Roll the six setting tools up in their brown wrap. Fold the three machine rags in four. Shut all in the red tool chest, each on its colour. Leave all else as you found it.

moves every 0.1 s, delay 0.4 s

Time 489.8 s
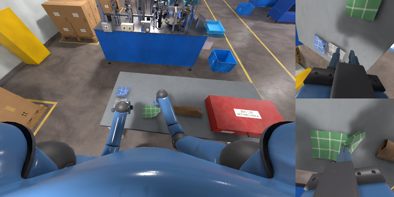C558 R525702354499599511593497536003e548648272 L461687344499591542504542409031e448652243 E500558

R488501494506484497500 L492495505496500500500
R488501493506484497500 L492495504496500500500
R488502491505484497500 L492496503496500500500
R488501492505485497500 L493496504496500500500
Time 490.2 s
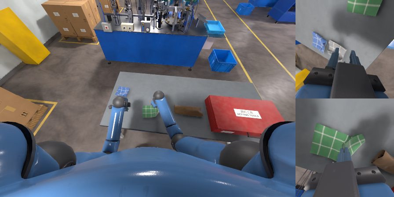C558 R520702354501599516581490557003e547648270 L457684346499593536504536407037e449652248 E500558

R489502492504487497500 L493497504496500500500
R492502494503490498500 L495498503
R494501496503493499500 L497499502498500500504
R496500497 L498499501
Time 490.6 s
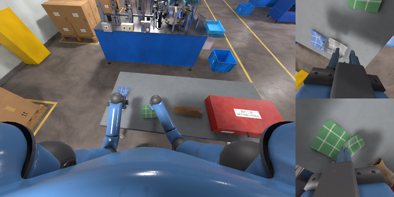C558 R515703351500597525564480574003e548650264 L453682348499595530504530405034e449652254 E500558

hold
hold
L500500500500500501497
hold
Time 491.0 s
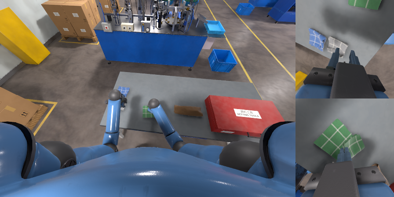C558 R511703348499595530551474582003e548651260 L451682349499597526504526403034e449651258 E500558

hold
hold
R498500498502497498500
R495500496504494497500
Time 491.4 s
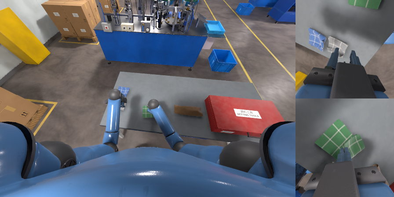C558 R511703348499595531550474582003e549651260 L451682349499597525504525403038e449651259 E500558

R492501494505491496500
R489502492506490496500
R489503492507489495500
R489504492507489495500
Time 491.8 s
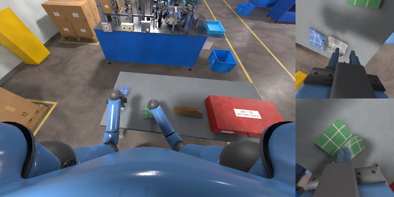C558 R510703348500595532548472583003e549651259 L451682349498597525504525403036e449651259 E500558

R489505492507489496500
R489506492507489496500
R489506491507489495500
R489505492507490495500
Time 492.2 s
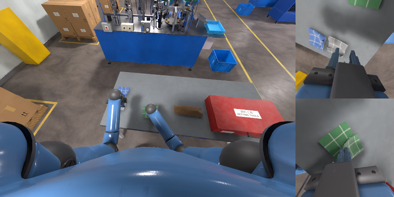C558 R506704345501592540534462586003e550651255 L451682349498597525504525403036e449651259 E500558

R489506492508491496500
R489507492510492496500
R490507493510494496500
R491507494509495496500
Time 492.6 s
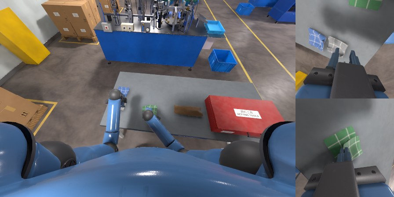C558 R501707341499587550516451586003e552652250 L451682349498597525504525403036e449651259 E500558

R493506495507495497500
R495505496505496498500
hold
hold
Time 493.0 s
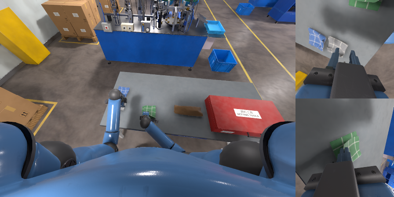C558 R497710338498579561502439579003e554652247 L451682349498597525504525403036e449651259 E500558

hold
hold
R500500500500500500514
R500500500500500500512
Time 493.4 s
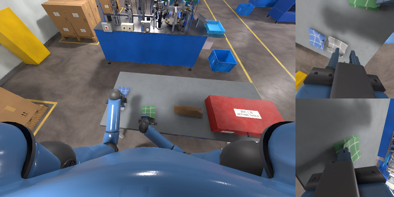C558 R494712336497574567496433574003e555652246 L451682349498597525504525403036e449651259 E500558

hold
hold
hold
hold
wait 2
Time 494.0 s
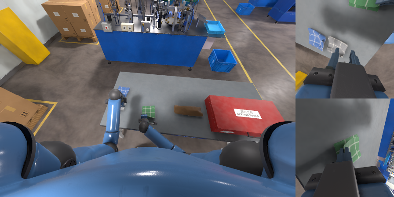C558 R494712336497574567496433574012e555652246 L451682349498597525504525403036e449651259 E500558

R500493494
R500486488500501500505
R503481486498501500500
R507478488495502501507
R515478490491504502500
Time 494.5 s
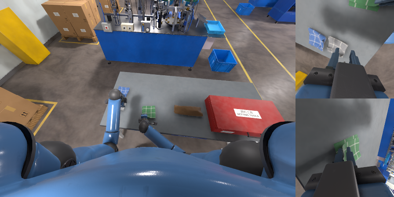C558 R494712336498574567496433574015e555652246 L451682349498597525504525403036e449651259 E500558

R522480492489505503503
R526483493489506504500
R528486494490507504503
R527487496491507503500
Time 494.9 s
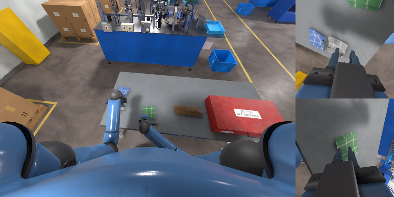C558 R497703331498578563499437578022e559652243 L451682350498597525504525403036e449651259 E500558

R527488498491508503500
R528489501491509503500
R529490502492508503504
R528492503493507503500
